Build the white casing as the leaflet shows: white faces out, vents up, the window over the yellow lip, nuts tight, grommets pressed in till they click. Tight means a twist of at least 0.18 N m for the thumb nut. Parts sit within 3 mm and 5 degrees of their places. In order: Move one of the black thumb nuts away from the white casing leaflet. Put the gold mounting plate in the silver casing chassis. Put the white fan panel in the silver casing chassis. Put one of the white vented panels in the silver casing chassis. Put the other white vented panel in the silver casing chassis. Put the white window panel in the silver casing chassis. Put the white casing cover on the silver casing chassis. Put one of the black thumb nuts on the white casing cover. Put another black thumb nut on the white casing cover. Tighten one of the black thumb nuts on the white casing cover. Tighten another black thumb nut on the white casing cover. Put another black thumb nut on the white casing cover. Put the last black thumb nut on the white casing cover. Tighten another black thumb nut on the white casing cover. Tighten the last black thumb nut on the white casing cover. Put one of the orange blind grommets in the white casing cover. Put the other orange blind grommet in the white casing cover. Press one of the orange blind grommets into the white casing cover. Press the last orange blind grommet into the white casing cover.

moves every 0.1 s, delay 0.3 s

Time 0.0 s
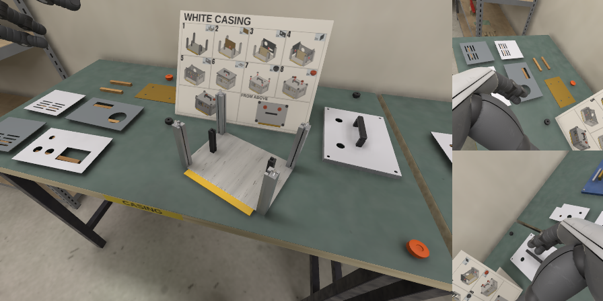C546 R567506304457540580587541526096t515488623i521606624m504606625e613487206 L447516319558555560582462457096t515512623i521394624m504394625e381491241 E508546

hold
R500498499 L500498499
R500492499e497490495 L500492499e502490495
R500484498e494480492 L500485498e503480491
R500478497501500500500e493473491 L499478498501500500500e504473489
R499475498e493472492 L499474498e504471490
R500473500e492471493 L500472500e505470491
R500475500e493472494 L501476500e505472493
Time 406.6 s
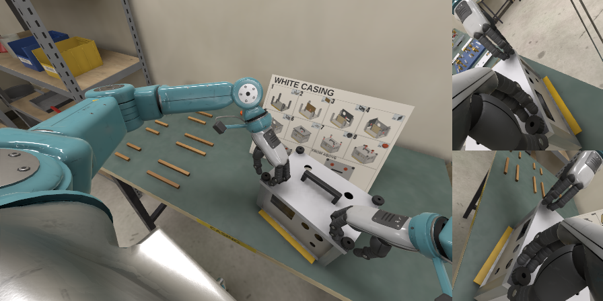C547 R563608287501600499435501576028t515524624i524568625m506568626e616566208 L527608329499600500422499563028t515475624i524432625m506432625e442562339 E539547

R500500501500448500500 L501500500500449499500e497532487
R500500500500446500500 L501500501500446499500
R500500499500444499500t500504500i500496500m500496500e477488545 L500500501500443499500t500496500i500502500m501503500
R500500499500443499500t500506500i500494500m500495500 L500500501500442500500t500495500i500503500m501504500
R501500500500448499500m500495500e476484538 L500499501500447500500t500495500i500503500m500504500
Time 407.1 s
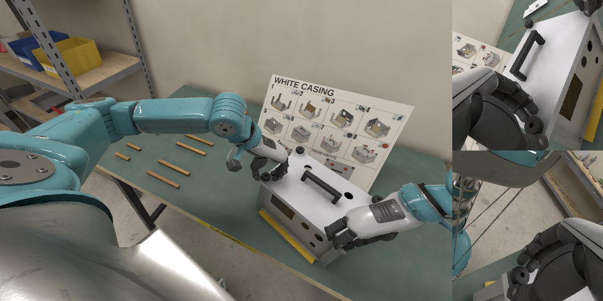C547 R563608287500600501400500492028t515525625i524568626m506569626e612563223 L527608329499600500403499476028t515475624i524432625m506432625e432567335 E539547

R501500500499468499500t500505499i500498499m500498499 L500499500501468500500t500501500i500504500m500504500
R501500500499494499500t501513496i499494498m500496498e498491506 L500500499501494501500t501499499i500501500m500501500
R500501500500523499500t501516494i499492497m500494497 L501501499500523501500t502488497i499503499m500504498
R500500500500545499500t501512496i499494498m500496498 L500501499500545501500t503475492i499508497m499509496
R499500500500555499500t501513496i499493498m500495498 L499500499500556501500t504464485i498514495m499515493
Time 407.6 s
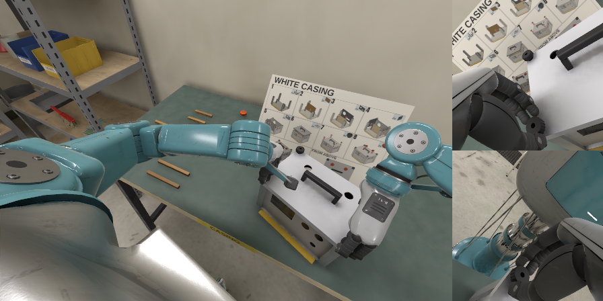C547 R563608286499600500435499424019t516529625i524564625m506564625e601557242 L527607330501600500449501414022t514474625i524436625m507437625e446579331 E539547

R499500500500557500500t502515496m500495498 L500500500500557500500t504462482i498516494m499517492
R500500500500555501500t502519493i498491497m500493497 L501499500499555499500t503464483i497516494e484475506
R500500500501553501500t503523491i498490496m500492496 L501499500499553499500t503467485i497514495m499516493
R500500501501551500500t503523491 L501500500499552499500t502470488i498512496m500514494
R499500501500550501500 L501499500499551499500t501474489i499511496m500511495
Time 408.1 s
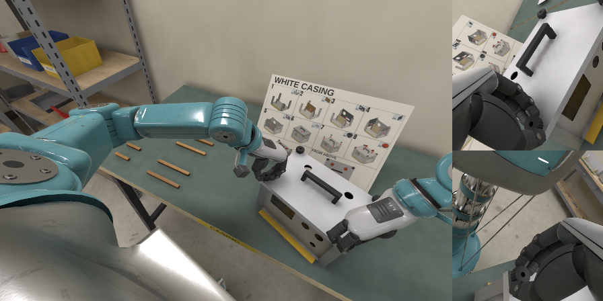C546 R563608287501600500400501498017t515530624i524562625m506562624e611560227 L527608329499600500402499480015t516468624i524439624m506438624e433569334 E539547

R499500501500550501500t503523491i498489496m499491496e505505476 L501499500499551500500t499477491i499510497m501509496
R499499501500550501500t504525490e497524481 L501500499500552500500t499480493i498508498m500508497
R499500501500552500500e491532491 L501500499500553500500t498484495i498506498m500507497
R500500502500555500500t504524491 L501500499499556500500t498485495e550495505
R500499502501557500500t502514496i498494498m500495498 L501500499499558500500t499491498i500503499m500504499
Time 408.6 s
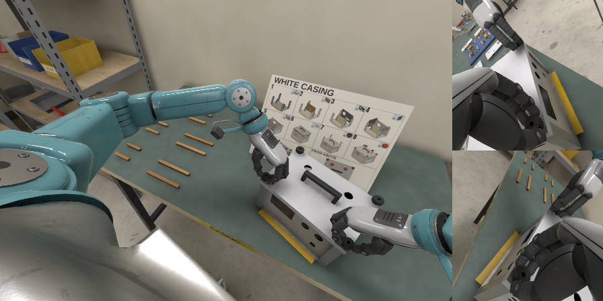C546 R563608286501600499438501578016t515531623i524562624m506562624e618561209 L526608329499600500425499566015t517468624i524438624m506438624e439565337 E539547

R500499502501558500500t500501500i500499500m500499500 L501500499500558500500t500499500i501500500m501500500e552488500
R501499502501548500500t500499500i500501500m500501500 L500499499500547500500t501500500i500499500m500499500e542484500
R501499501500526499500t501499500i500502500m500502500 L500499499500526501500t500500499i500498500m500498500
Rt501500500i500503500m500502500 Lt499501499i500498500m500498500
Rt501500499i500503500m500503500 Lt499501499i500497500m500497500
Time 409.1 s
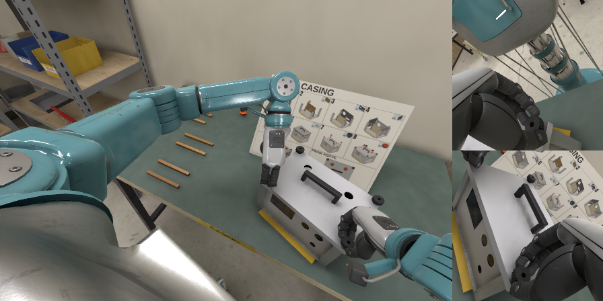C546 R563608287499600500531500595018t513529624i524562624m506562624e610575213 L527608329501600500514499599018t517471625i524437625m506438625e463563339 E539547

Rt501500499i500501500m500501500 L500500500t499502500i500498500m500497500
R500501501499490500500 L500500500500490500500m500498500
R500501501499468500500t501500500 L500500500500468500500
R500501500500451500500t501501500 L500500500500450500500t499501500i500499500m500499500e456504504
R500500499500444500500 L500500500499444500500
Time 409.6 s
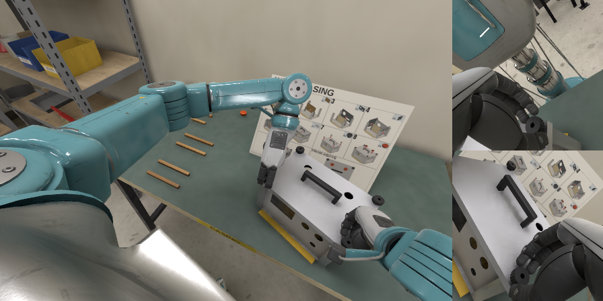C546 R563608287500600500543500590023t514527623i524565624m506565624e607577218 L527608329500600500527500596024t517473624i524434625m506434625e469560339 E539547

R500500499500444501500 L500500500499444499500
R501499500500446501500e511476497 L500500501500445499500i500499501
R501499501500448501500 L500499501500447499500m501499501
R501499501500449501500t500499500i500501500m500501500 L500499500499449499500e463492495
R500500500500450501500 L500500500499450499500
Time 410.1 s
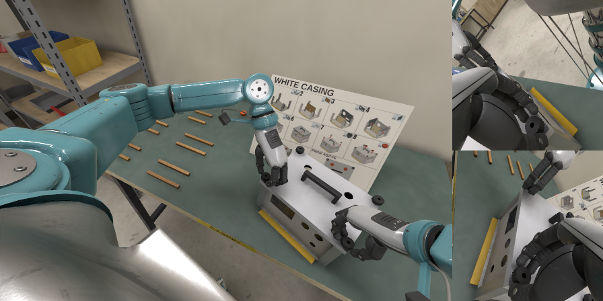C546 R563608287501600499457501590023t515527624i524565624m506565624e615568207 L527608329499600501442499581026t516474624i524433625m506433625e449562340 E539547

R499500500500450501500 L501500499500451499500e481507492
R499500500500450501500i500501501m500501501 L501500499500451499500e492526488
R500500500500448500500t500499501i500502501m501502501 L500500500500449499500e503533488
R500500499500445499500e479491545 L500500501500445500500t499501501i500501500m500501500
R500500500500444499500t500504501i499495500m500496501 L501499501500443500500t499496501i500506500m500506500
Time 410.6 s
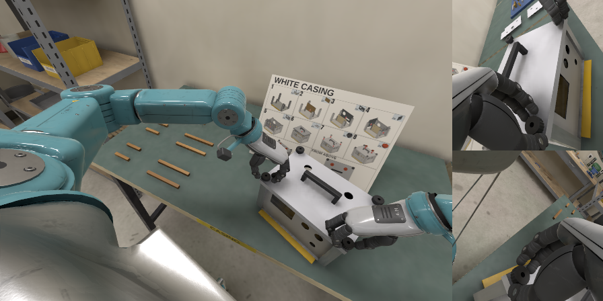C546 R563608287500600500402500520025t515526624i524566624m506566624e614563217 L527608329499600500400499503027t516474624i524432626m507432626e432561337 E539547

R501500500499443499500t500505500m500496500e473484542 L501499501501443500500
R501500499499457499500t500506500m500495500 L500500500501457500500t500494500
R501499500500480499500t501509498i500497499m500497499 L500499500501479500500t501494498i499502499m500501499
R500501500500509499500t502521493i499491497m500492497e506494496 L500500500501509501500t502489497i499503499m499503498
R500501500500536499500t502525490i498489496m499491495 L500501500500536501500t502489497m499504498
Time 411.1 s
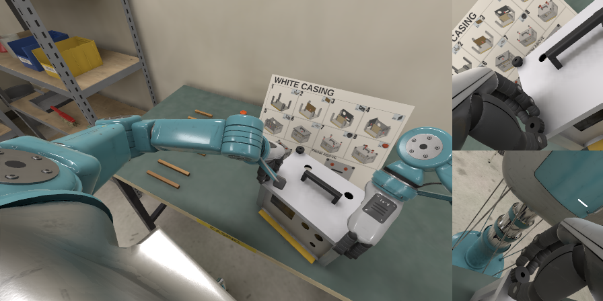C547 R563608286499600500429500429021t515528625i524563625m506564625e603558239 L527608329500600499442500419021t514473625i524437626m507437626e442576333 E539547

R499500500500552500500t501517494i499493498m499494497 L500500500500552501500t502486496i499505498m500505498
R499500500500557500500i499492498m499492497 L500500500500557500500t502480493i499509497m500507497
R499500500500555500500t501519494i499491497 L500500500500556500500t501480493
R499500501500552501500t501522493i498490497m500491497 L500499500499553499500t501478493i499511497m500509497e491478506
R500500501500550501500t502524492i498490497m500490496 L501499500499551499500t501478492i498512496
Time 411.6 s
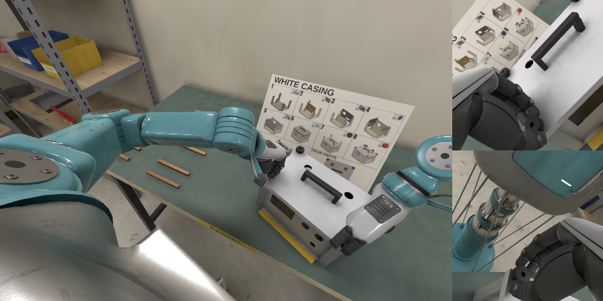C546 R563608286501600500405501468017t516530624i524562625m506563624e607557234 L527608329499600500413499451018t515471624i523438625m506438624e437573333 E539547

R500500501500550501500t502523492i498491497 L501499500499549499500t501478493i498511496
R500500501501550501500t501521493m500491497 L500500499500549500500t501480494i498510497m499507497
R499500501501549501500t501519494i498492497m500492497e502513477 L500500499500550500500t501482494i499509497
R499501501500549500500t501517495i499493498m500493498e494530485 L500500500500551500500t500485496i499507498m500505498
R500501501500552500500t502516495i499495498m500494497 L500500500500552500500t500486496m500504498
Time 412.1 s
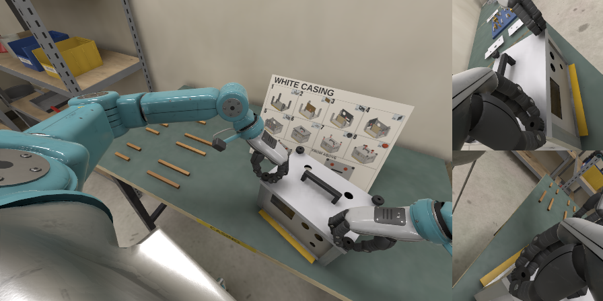C546 R564608287501600499418501558016t515530624i524561625m506562625e617558214 L527608329500600500409500541016t515470624i524439625m507439625e434564336 E539547

R501500502500555500500t502514496i499496499m500494498 L500500499500555501500t500488497i499506498e551494504
R501500502500557500500t501506498i499498499m500497499 L500500500500557501500t500494498i500503499m500502499
R501500502500557500500t501500500i499500500m499500500 L500500500501557501500t500499500i500499500m499500500e551488499
R501500501501542500500t500499500i500501500m500501500 L500499500501541501500t500501500i500499500m500499500
R501500500500520499500t500499500i500502500m500502500 L499499500501519501500t500501500i500498500m500498500
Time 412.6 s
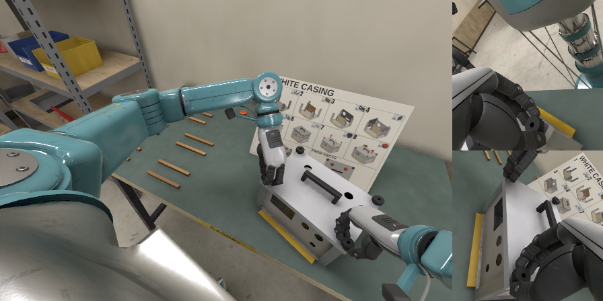C546 R563608287500600499498501600017t514530624i524561625m507563625e615569208 L527608329501600500481500598017t514471624i524438625m506439625e455565339 E539547

Rt501499500i500503500m500502500 Lt500502500i500498500m500497500
Rt501498500i500504500m500504500 Lt500503500i500497500m500496500
Rt501498500m500503500 Lt500503500
Lt500501500i500498500m500497500
R500500500500489500500i500501500m500501500 L501500500500490500500i500498500e493498502
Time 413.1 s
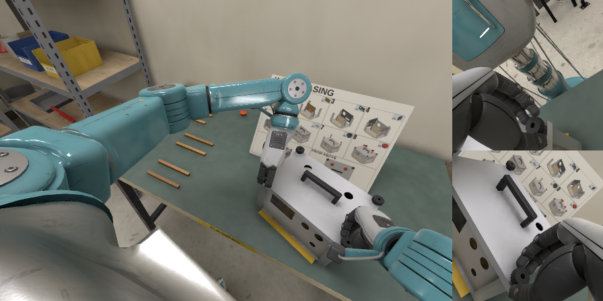C546 R564608287500600500545500589023t514526625i523564625m507565625e608576218 L527608329501600500528500596023t515474624i524435625m506436625e469561338 E539547

R500501500500467500500i500502500 L501500500500468500500
R500501500499450500500t501500500 L500500500500450500500m500499501
R499500499499444500500 L499501500500444500500
R499499500500444501500 L499500500499444500500e448502499
R500499500501447502500 L500500501499447499500
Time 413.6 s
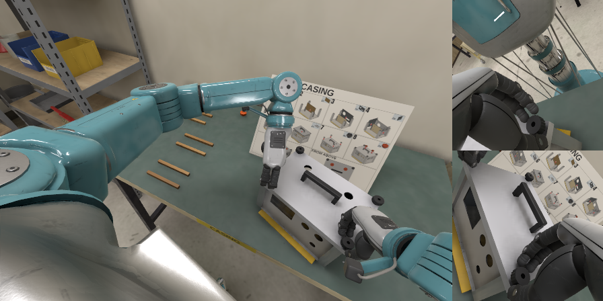C547 R564608287500600499515501599028t514525624i523567625m507568625e611574214 L527608329500600501499499600028t515475624i524432625m506433625e464561339 E539547

R501499501501450502500 L500500501500449499500
R501499501500451501500 L500500500500450499500
R500499500500451500500 L500500500499450499500
R500500500500450500500 L500500499499450499500e480505492
R500500500500448501500 L500500499500450500500e491523489
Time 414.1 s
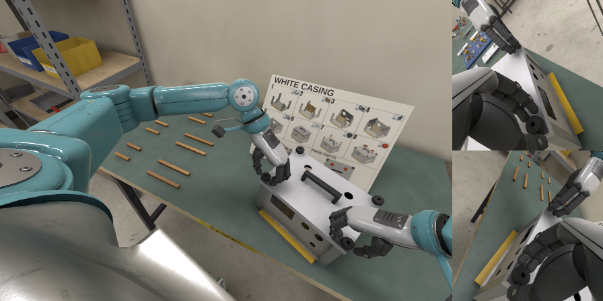C546 R563608287501600500427501569028t515525624i523568625m507568625e617563209 L527608329499600501417499555028t515475624i524432625m506432626e440562339 E539547

R500500500500446500500 L500500500500447500500e503532488
R500500500500445500500t500501500i501502501e479490545 L500500501500444499500t501499500i499501500m501501500
R500500500500444499500t500506500i501497501m500495500 L501499501501443499500t501494500i499505500m501506500
R500500500500443499500i500496500e472487543 L501500501501443500500
R501500500500457499500t500505500i500494500m500495500 L500500500500456500500t500498500i500505500
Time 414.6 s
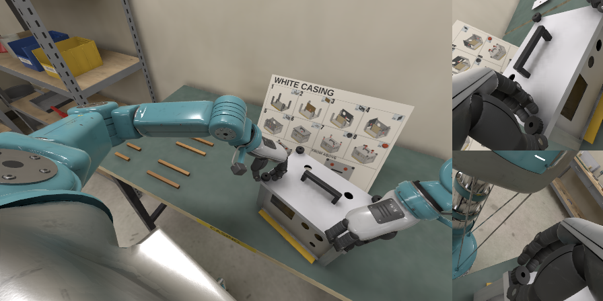C546 R563608287500600501402500482028t515525624i523568625m507568625e611562226 L527608329499600499406499466028t515475624i524432625m506432626e432569334 E539547

R500500500499480499500t500505498i499497499m500499499 L500499500500479500500t501489497i500503499m499503498
R500501499499509499500t501515495i499494498m499495497 L500500500501509501500t502480493i499507497m499507496
R500501499500536499500t502525491i498489496m499491496 L500501500501536502500t502479493i499507497m499508496
R500500499500552499500t503528489i498488496m499489495e527507463 L500500500500552501500t502479493m500509496
R499500500500557500500t505531487i498487495m500488495 L500500500500557500500t501475491i499509497m500511495
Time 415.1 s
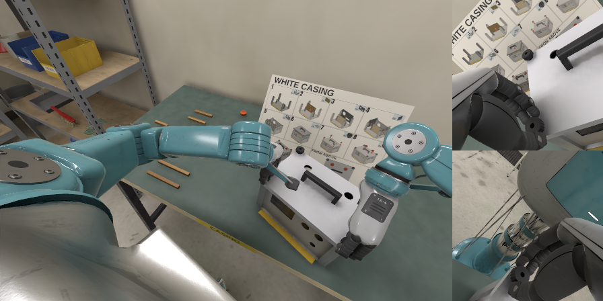C547 R563608287499600500434499425019t515529624i524564625m507563625e600557243 L527608329501600499449500414018t515471624i523438625m506437625e447580331 E539547

R499500500500556500500t505530487m500489495 L500500501500557499500t501474490
R499500500500554501500t505530488i498486495m500488495e522501456 L500500501499555499500t501473490i498511497m499513495e491477507
R499500500501553501500t505527489i498487496m499490496 L501499501499552499500t501474490i498510497
R499500500501552501500t504525490i499488496 L501499501500551499500t500476491m499512495
R499500500500550501500t504523492i499490497m499492497 L501500501500551500500t500478492i499508497m499510496
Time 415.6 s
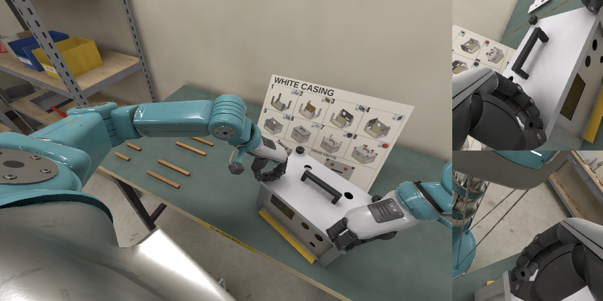C546 R564608287501600500400501506016t514531624i523563624m506561624e612560225 L527608329499600500401499490015t516469624i524439624m507438624e432569334 E539547

R498500500500550501500t504521493m500493498e500517478 L501500501499551500500t499481494i499507498m500508497
R498500501500551500500t504518494i498492498m500494498e491538484 L501500500499552500500t498484495i499505498m500507497
R499500501501554500500t504518494i498493498m500495498 L501500500500555499500t498485495
R499500501501557500500t503514496i499494498m500496498e483532509 L501500500500557500500t498489497i499504499m500505498e552493504
R499500502501558500500t501505499i500498500m500498500 L501500500499558500500t499495499i500502500m500502499
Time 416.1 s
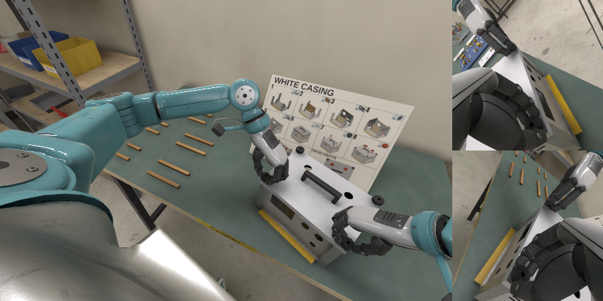C546 R564608287501600499445501584016t514531624i524562625m506561624e618561209 L526608329499600500431499573016t516469624i524439625m506438625e441566338 E539547

R500500502501555500500t499500500i501500500m500501500 L501500500499556500500t501500500i501500500m500499500e549484500
R500500502501537499500t500499500i500501500 L501499499499537500500t500501500i500499500
R500500501501516499500t501500500i500503500m500502500 L500499500500515501500t500501500i500498500m500498500
Rt502499500i500503500m500503500 Lt499502500i500498500m500497500
Rt502499499i500504500m500504500 L501500499500501500500t499503500i500497500m500496500
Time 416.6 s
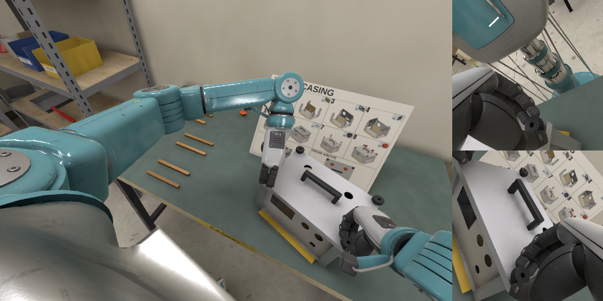C546 R564608287499600500538501592019t513528624i524563625m506562624e608578215 L527608329500600500522500598019t517471624i524438625m506437625e466562339 E539547

Rt502499499i500501500 Lt499503499
R500500501500497500500t501499499m500501500 L500500500500498500500
R500500500500479500500 L500500500500479500500i500499500e482500503
R500500500499457500500t501500500 L500500500500458500500t499500500i500498500
R500500499500446500500 L500500500500446500500
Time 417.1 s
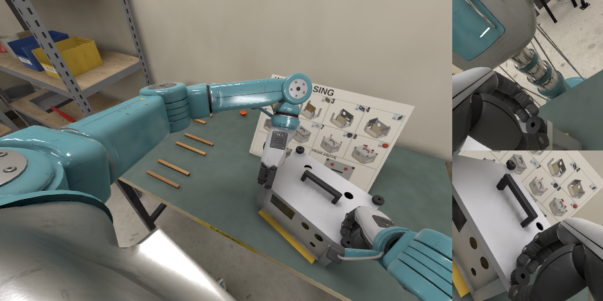C547 R563608287500600500544500590026t514525624i524566625m506566624e606580217 L527608329500600500528500596026t517475624i524434625m506433625e469561338 E539547

R500499499500443501500i500501500m500501500 L500500500500443500500
R500499500500444501500t500500501i500502500m500502501e515473492 L500500501500444499500e448498498
R500499501501447501500 L500500501499446499500m500499500
R500499501501449501500 L500499500499448499500
R500499500500450501500 L500499500500450499500
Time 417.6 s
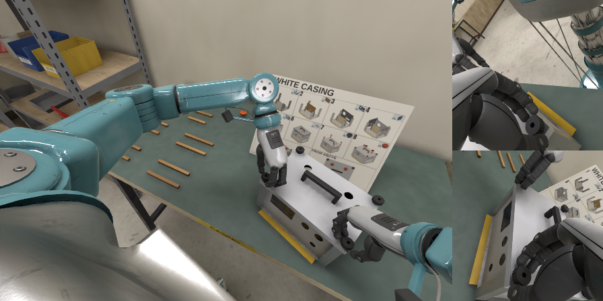C546 R563608287501600499465502594026t515525624i524566625m506567624e614571207 L527608329499600501450499586028t516475624i524432625m506432625e452562340 E539547

R500499500500450501500 L500500499500451499500e475501493
R500500500500450501500 L500500499500451499500e485516490
R500500500500450500500 L500500500500450499500e496530488
R500500500500447499500 L500500501500447499500
R500500500500444499500t500504500i500498500m500497500e478486545 L500500501500444499500t500498500i500502500m500503500
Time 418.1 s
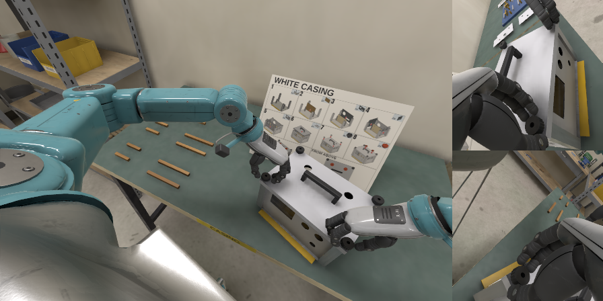C546 R563608287500600500404500529028t515525625i524568625m506568625e614564216 L527608329499600500401499512028t516475624i524432625m506431625e433561337 E539547

R500500500500443499500t500506500i500496500m500495500 L501499502501442500500t500496500i500503500m500504500
R501500500500448499500e476484537 L501499501501447500500i500504500m500504500
R501500499499468499500t500501500i500496500m500496500 L500499500501468500500t499497500i500504500m500504500
R500500499499494499500t500505499i500499500m500499500e498492505 L500500499500493500500t500501500i500499500m500499500
R500501500500524499500t501515495i499495498m500494497 L500501499500523501500t501489497i499503499m500504498
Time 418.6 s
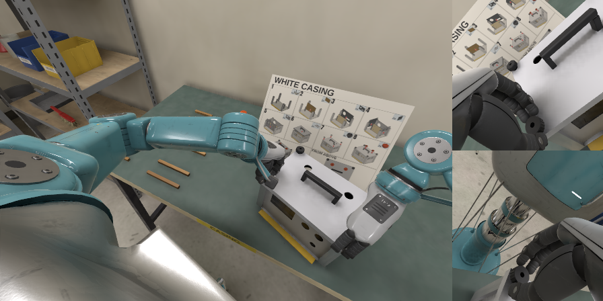C547 R563608287499600501423500436022t515528625i524565625m506564625e604560237 L527608330500600499435500424024t515473624i524434625m506434625e440575333 E539547

R500501500500545499500t502520494i499494498m500493497 L500501500500546501500t503475491i498510496m499510495
R500500500500555500500i499493498m500493497 L500500500500556501500t505463484i498517494m499517492
R499500500500556500500t503519494i498492498m500493497 L500499500500557500500t504461481i498517493m499518491
R499500500501554501500t504521492i498491497m500492496e523503455 L500499500500554499500t502461480i497518493m499519491
R499500500501551501500 L501499500499551499500t501464482i497516494m499518492
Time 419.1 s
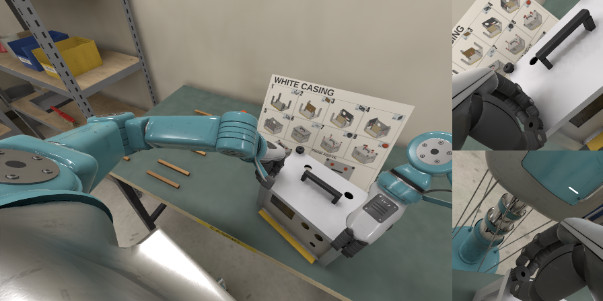C546 R563608287501600500409501458017t514531624i524563625m506562625e605558237 L527608329499600500418499443016t517469623i523439624m506437624e439574333 E539547

R499500500500550501500t503520493i499492497m500493497 L501499501499550499500t500467485i498515495m500517493
R499500501500550501500t503521493 L501499501499550499500t499471487i499514495m501515494
R499500501500550500500e506506474 L501499500499551499500t497475490i498511496m500512495
R499500500501550500500e497525480 L501499500500552499500t496480493i498508497m499510496
R499500501500552500500e491533489 L501499500500554500500t495485495i499505498m500507497
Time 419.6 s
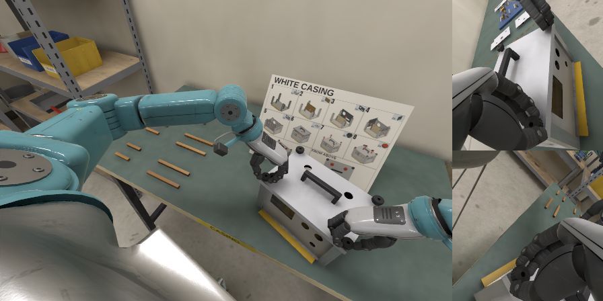C546 R564608287501600499413501550016t515531624i524563624m506561624e616560215 L527608329499600500406499533014t519468623i524439624m506438624e433565336 E539547

R499500501500555500500 L501499500500556500500t495487496i499504499m500506498e550495505
R500500502501557500500t503513496i499496499m500495498 L501499500499557500500t497492498i499503500m500504499e552490503
R500500502501557499500t501502500i500499500m500499500 L501499500499557500500t500498500i500501500m499501500
R500499502501549499500t500499500i500501500m500501500 L501499500500549500500t501500500i500499500m499500500e544487499
R500499502501528499500t501499500i500502500m500501500 L501500500500528501500t501500499m500499499
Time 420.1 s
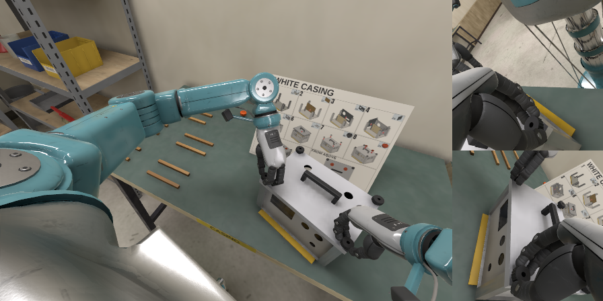C546 R563608286500600499490501600016t514531624i524562624m506562624e615570208 L526608329500600500473500596016t517470624i524439625m506437625e452565339 E539547

R500500501500510499500t501499500i500503500m500502500 L500499499500510501500t500501499i500498499m500498499
Rt502499500i500503500m500503500 L500499499t500502500i500498500m500497500
Rt502499499i500501500 Lt500503500i500497500m500497500
Ri500499500 Li500499500
R501500500500498500500 L500500500500499500500
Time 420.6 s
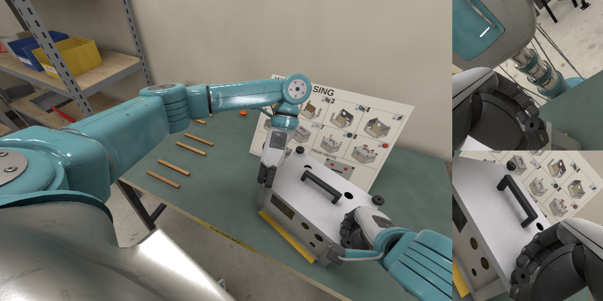C546 R563608287500600500545500590022t513527624i524565624m506564625e607578218 L526608329500600500528500596021t518472624i524437624m506436624e469561339 E539547

R500500500500481500500 L500500500500482500500t498501500i500499500
R500500500499459500500 L500501500500459500500i500498501m501499501
R500500500499447500500 L500500500500446500500t498500501i500497501e451504504
R500500499500443500500i500501500m500501500 L500500500500443499500t498500501
R500500499501444501500 L500500500500444499500m500499500
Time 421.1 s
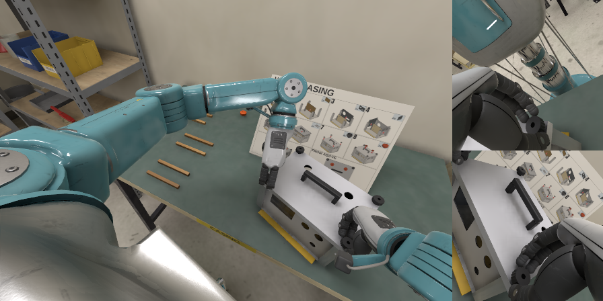C547 R563608287500600500527500596024t514526624i524564624m506566625e608577216 L527608329500600500510500599025t517475624i524435625m506433624e467561339 E539547

R501499500501447501500t500499500e509476501 L500500501500446499500t499500500
R501499501500449501500t500499501i500502501 L500500501499448499500
R501499501500450501500m500501501 L500500500499450499500
R500499501500450501500t501500501i499502501 L500500500499450499500
R500499500500449501500 L500500499500450499500e485515490
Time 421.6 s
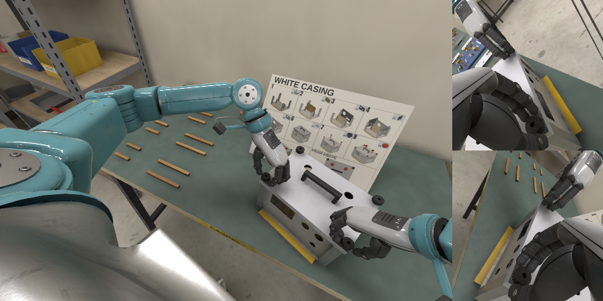C546 R563608287501600500434501575025t514526624i524565624m506567625e617565208 L527608329499600501422499562028t515475625i524432625m506432625e442562339 E539547

R500500500500448500500 L501499499500449500500e497531487
R500500500500446500500 L500500500500446500500
R501500500500444499500t500504500i500496500m500496500e476489547 L500500502500443499500t500496500i500503500m500503500
R501500499500443499500t500506500i500494500m500494500 L501500502501442499500t500494500i500505500m500505500
R501500499500448499500t500502500i500499500m500499500e476484538 L500499501501447500500i500505500m500505500
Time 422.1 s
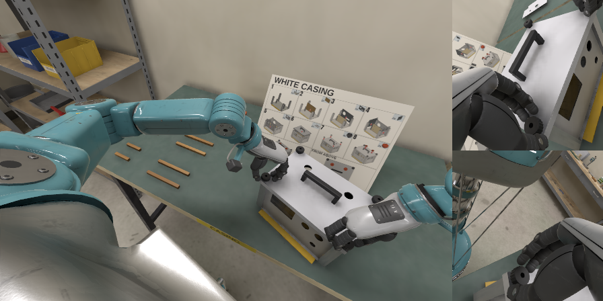C546 R563608287500600500400500492028t515525625i524568626m506568626e612563223 L527608329499600500403499476028t515475625i524432625m506431625e432568334 E539547

R501500500499468499500t501512497i499495499m500495498 L500499500501468500500t500498500i500501500m500500499
R500500500500493499500t501522493i499491497m499491496e497492506 L500500499500493501500t502489497i499503499m500503499
R500501500500523499500t502525491i499489496m499489495e513497486 L500501499500523501500t503481494i499507497m500506497
R499501500500545499500t501525491i499489496m499489495 L501500500500546501500t503476491i499510496m499509496
R499500500500556499500t501523492m500490496 L501500500500556501500t503476491i499510496m499508496
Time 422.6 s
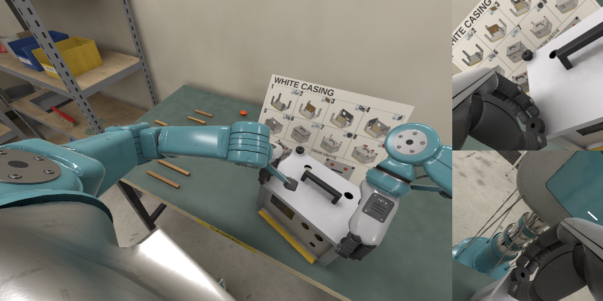C547 R563608286499600500435499424018t516530624i523563625m506563625e601557242 L527608330501600500449501414021t514473625i524437625m506436625e446580331 E539547

R499500500500557500500t501522492i498491497 L501499500500557500500t502475490i498511496m500509496
R500500501500555501500i498492498m500491497 L501499500499555499500t503473489i498511496m500510496
R500500501500553501500t501519493i499493498m500492497 L501499501499553499500
R500500501501551500500t501518494i499493498m500493497 L501499500499552499500t502473489
R500501501501550500500t501517495i499494498 L501499500499551499500t501475490m500509496
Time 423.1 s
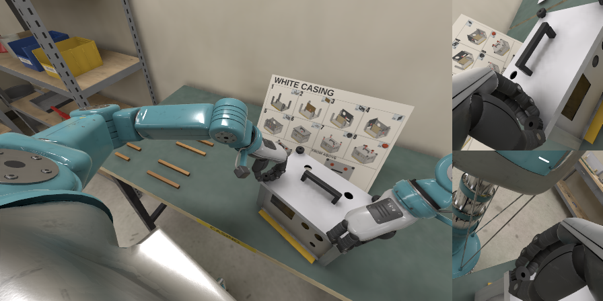C546 R563608286501600500400501498016t516531624i524561625m506562624e611558227 L527609329499600500402499480015t515469624i524438624m506438623e433570334 E539547

R499500501500549501500t501516495e505506476 L501499500499551499500t501477491i498510497m500509497
R499501501500549501500m499494498e497525482 L502499499500551499500t501478492m500508497
R500501501500550501500t501516495e491533490 L502499499500552500500t500480492i498509497
R501500501500554500500 L501499499499554500500t500481493m501507497e549493506
R501501502500557500500t501510497i499497499m500496498 L501499499499557500500t500488496i499505498m501504498
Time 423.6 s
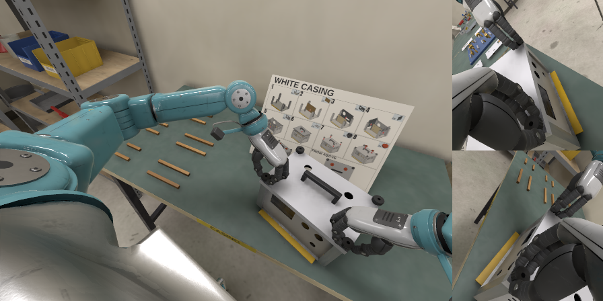C546 R563608287501600499437501578017t515530624i524561625m507563625e618559210 L526609330500600500424499566015t515468624i524438624m505438624e439567337 E539547

R501501502501558500500t501501500i500499500m500499500 L501499499500558500500t500498500i500501500m500501500e552488500
R501500501501550500500t500499500i500501500m500501500 L501499499500550500500t500501500i500499500m499500500e543483500
R501500501500528499500t501499500i500502500m500502500 L500499499499529501500i500498500m499499500
Rt501499500i500503500m500502500 Lt500501500i500498500m500497500
R501501500499502499500t501499500i500503500m500503500 Lt500501500i500497500m500497500
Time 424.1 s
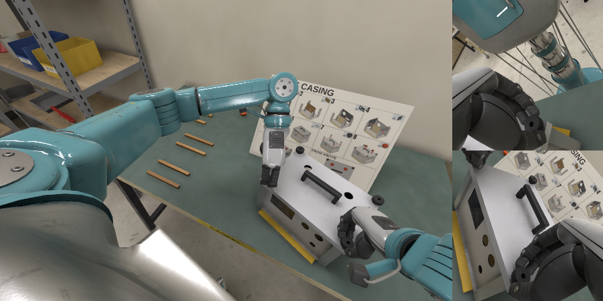C546 R563608287499600500530500595019t514528625i524561625m506563625e611574213 L527608329500600501512499599018t516471624i524437625m506437624e463564339 E539547

Rt501498500i500503500 Lt500502499i500498500m500497500
Lm500499500
R500500500499491500500 L501500500500491500500m500501500
R499500500499470500500i500501500m500501500 L501500500501470500500i500501500m500501500
R500500499500451500500i500502500 L500500500501452500500t500501500i500500501m501500500e457504504
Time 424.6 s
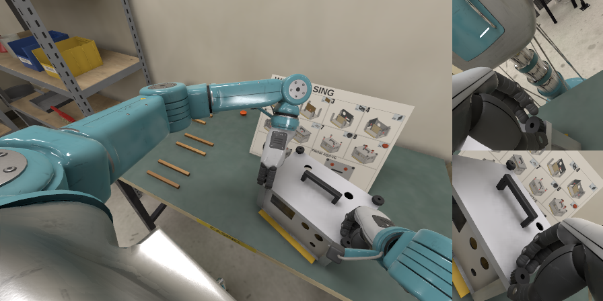C546 R564608287500600500545500589026t515525625i524565625m506566625e607577218 L526608329500600500528500596024t516473624i524434625m505434624e469560339 E539547

R500500499500444500500t500501500i500502501 L499500500500444499500t499501501i500499501m501498501
R500500499500444501500 L500499500499444499500i500498500
R500500500500447501500e511475496 L500500501499447499500i500499500
R501499501501449501500m500501501 L500500501500449499500i500499500m500499500
R501499501501450501500 L500500500500450499500
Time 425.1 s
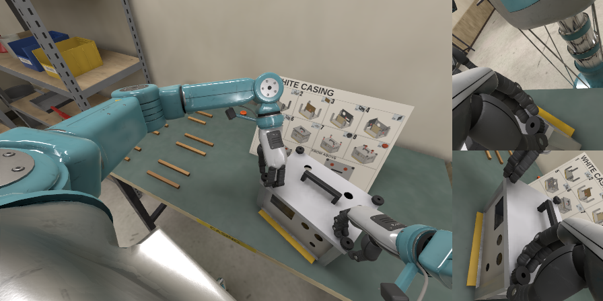C546 R563609287501600499477501597028t515525625i524568625m506568625e614570209 L527608329499600501460499592026t515475624i524433625m506433625e455562340 E539547

R500499500500450501500 L500500500499450499500
R500499500500451501500 L500500500499451499500e479503493
R499500500500451500500 L500500499500451500500e489519490
R499500500500449500500 L500500499500449500500e501530489
R500500500500446500500 L501499501500446499500
